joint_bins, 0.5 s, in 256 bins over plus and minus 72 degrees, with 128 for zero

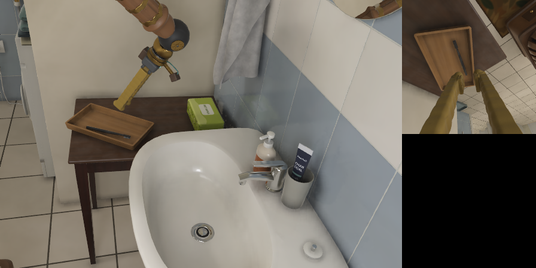R joints -24 40 94 27 70 44, 698 458 837, -46 26 -85, -56 -83 5, 22. Camera 620 -683 1539, 25 77 -59, 97 -24 9

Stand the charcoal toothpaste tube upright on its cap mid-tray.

129 117 125 103 124 151 48
